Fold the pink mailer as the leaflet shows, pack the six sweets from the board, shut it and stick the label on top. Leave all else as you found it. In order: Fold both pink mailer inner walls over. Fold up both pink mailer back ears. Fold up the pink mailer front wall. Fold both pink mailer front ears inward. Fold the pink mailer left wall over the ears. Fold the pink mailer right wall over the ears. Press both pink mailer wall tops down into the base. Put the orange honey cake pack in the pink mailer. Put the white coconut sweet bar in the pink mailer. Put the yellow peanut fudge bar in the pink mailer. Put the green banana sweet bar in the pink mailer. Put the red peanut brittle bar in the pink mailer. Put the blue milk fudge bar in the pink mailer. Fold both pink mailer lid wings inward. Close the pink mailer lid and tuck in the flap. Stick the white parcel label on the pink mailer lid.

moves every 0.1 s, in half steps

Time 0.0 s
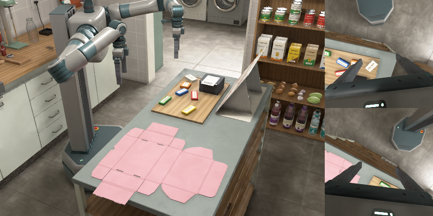C532 R441700650500600501509499600128e378665604 L517709752500600500509500600128e497651835

R498498502 L498498502
B500498500
B500494498
R498498502 B500488497
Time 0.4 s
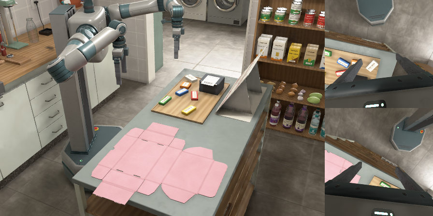C532 R441700649500600501509499600128e378665603 L516709750500600500509500600128e497651833

B500482495
B500475493
B500469491
B499463490
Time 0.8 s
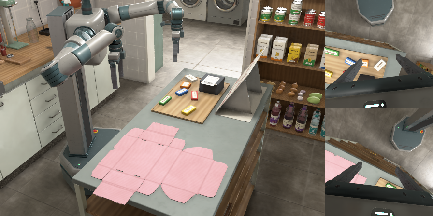C532 R437700636500600501511499599128e374665593 L515709736500600500511500599128e498651821

L498498502 B499458488
B499453487
B500449486
B499444485
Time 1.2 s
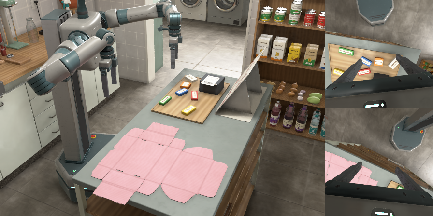C532 R430700614500600501515499599128e365665575 L511709711500600501515500599128e497651798

B499440483
B499437482
B499435481
B498432481
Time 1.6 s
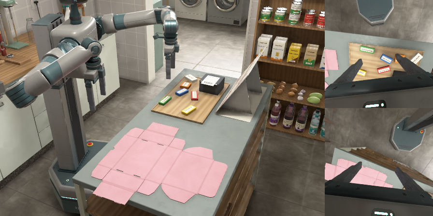C532 R418700585500600501520499598128e352665550 L505709678500600501520499598128e496651766

B498430481
B499428480
B499428480
B499428480
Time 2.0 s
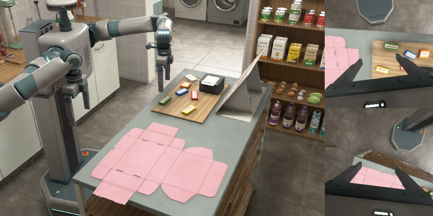C532 R406700557500600501525499597128e336665522 L497709646500600501525499597128e491651730

B498428480
B499429480
B499431480
B499433481
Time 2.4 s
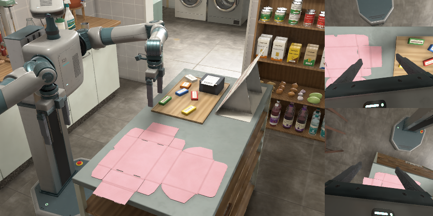C532 R388700523500600501531499595128e319665495 L484709605500600501531499595128e486651694

B498436482
B499439483
B499442484
B499446485
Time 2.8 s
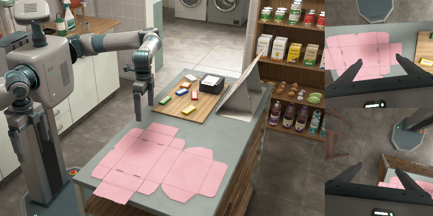C532 R373700498500600501536499593128e302666473 L473709575500600501536499593128e478651663

B499451486
B499456487
B500461489
B500467491
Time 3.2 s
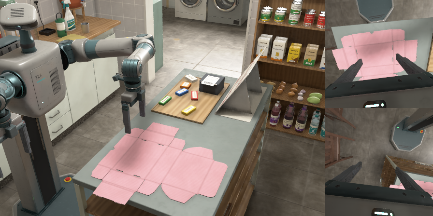C532 R361700480500600501539499592128e289666457 L464709554500600501539499592128e472651641

B500473493
B500479494
B500485496
B500491498
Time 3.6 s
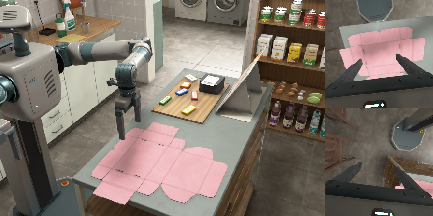C532 R356700472500600501540499592128e283666449 L460709545500600501540499591128e469651630

hold
hold
hold
hold
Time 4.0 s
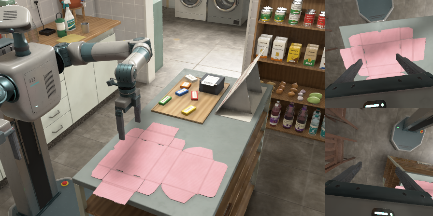C532 R356700472500600501540499592128e282666448 L460709545500600501540500591128e469651629

hold
hold
R499504504e504512499 L499504504e498508498
R499518504e505526497 L499518504e498522498
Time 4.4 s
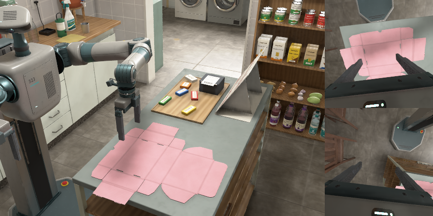C532 R356700472500600501540499592128e282665448 L460709544500600501540499591128e469651629

R499536504e504544499 L499536504e498540498
R500554502e500552500 L500556502e499558496
R500566502e493550503 L500566502e501566496
R500566502e491548504 L500566502e501566496
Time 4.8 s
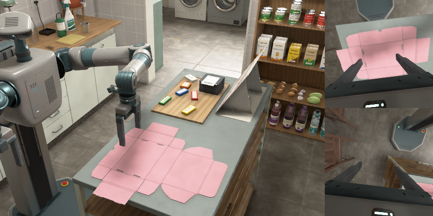C532 R356709472500600501540499592128e281672448 L460718544500600501540499591128e469658629

R497560503e496550501 L499560504e500560498
R497554503e500554500 L499554504e498558498
R497552503e502558498 L499552504e498556498
R500552502e505562497 L498552502e499558496
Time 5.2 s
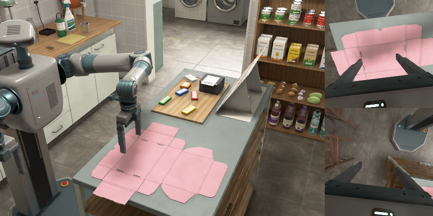C532 R356718472500600501540499592128e280679449 L460727544500600501540499591128e469667629

R500546502e512568494 L500546502e499554496
R500532502e518566492 L498532502e497542495
L499516504
hold
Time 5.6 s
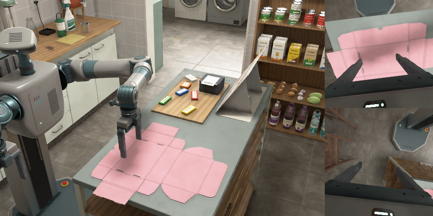C532 R356723472500600501540499592128e282688448 L460732544500600501540499591128e469674629

hold
hold
hold
hold
hold
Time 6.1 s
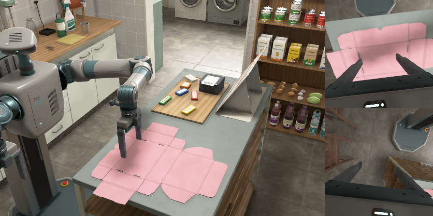C532 R356724472500600501540499592128e282689448 L460733544500600501540499591128e469674629

R503498505
R509500506502500498500
R517504506507500497500
R525508508509500496500
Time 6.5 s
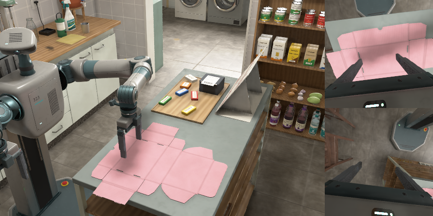C532 R358724472501600503540497591128e284691448 L460733544500600501540499591128e469674629

R533510509513500495500e525520491
R544512512515500495500e535526490 Le499502496
R554512514518500494500e542530487
R564512517518498494500e557532484
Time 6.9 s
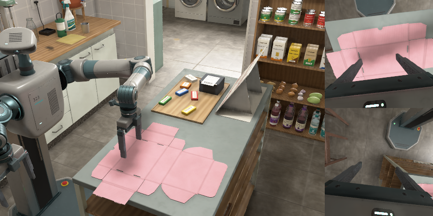C532 R365726474504599511540488591128e288694446 L460733544500600501540499591128e469674629

R571512520518498494500e565532484
R581512524518498494500e573530484
R588510528520496494500e579524485
R596508530519496496500e589520485
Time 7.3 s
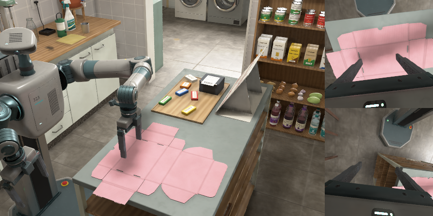C532 R378728477506597522538478590128e299699444 L460733544500600501540499591128e469675629

R601506533517496498500e597512487
R607502536515496497500e603504490
R608498539513494499500e606496493
R610496541511494498500e612484497
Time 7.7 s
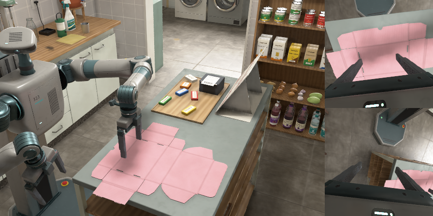C532 R394729482505595531536470588128e314700442 L460732544500600501540499591128e469674629

R610494541506494499500e613474501
R610490541504496501500e614462505
R608484539500496502500e615450510
R604484538495498503500e609440516 Le499498496
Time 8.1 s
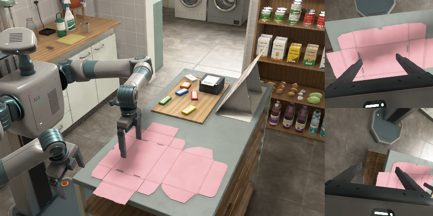C532 R409728487503594533534468588128e332695442 L460732544500600501540499591128e469674629

R599482533491498502500e606430522
R594480527487500503500e599424526
R587476522485502501500e586424528
R580474516484504500500e579418532
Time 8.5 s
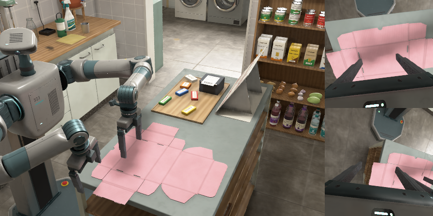C532 R427725492501596527534474590128e348684446 L460733544500600501540499591128e469674629

R573472510482504500500e570420534
R567472505482504500500e563420537
R560470499482506500500e555424537
R552470495482506500500e547426537
